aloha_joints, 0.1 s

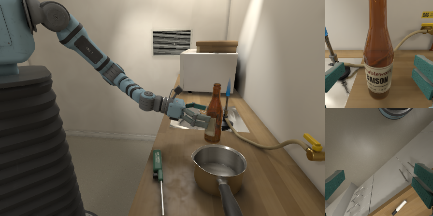R joints 70 0 45 0 -115 0, 553 -212 226, 0 0 -100, 0 100 0, 120. L joints -8 40 83 -47 -41 -83, 418 601 109, 68 70 -20, 72 -70 -1, 120. Torso joints 487. Camera 817 106 383, -75 54 -37, 59 81 -2
[-0.145, 0.706, 1.454, -0.814, -0.707, -1.453, 1.00, 1.217, -0.001, 0.792, -0.001, -2.009, 0.000, 1.00, 0.487]

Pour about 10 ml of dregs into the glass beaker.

[-0.043, 0.686, 1.295, -0.856, -0.606, -1.429, 0.88, 1.218, 0.000, 0.792, 0.000, -2.010, -0.001, 1.00, 0.487]
